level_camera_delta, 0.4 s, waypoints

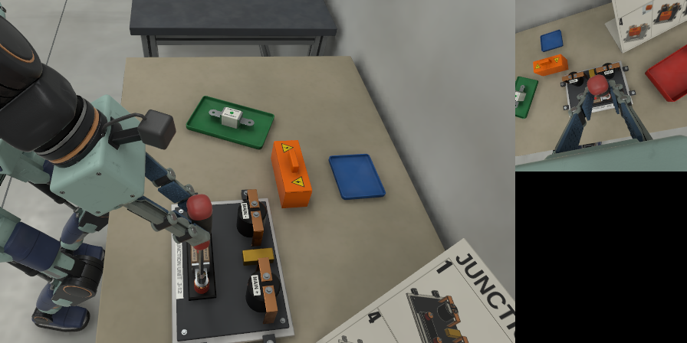R -45 430 270, 53 84 9, 16 0 -99, 33. Camera 674, 7 77 63, 100 -9 0

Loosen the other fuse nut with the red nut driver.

R500500498500475499468
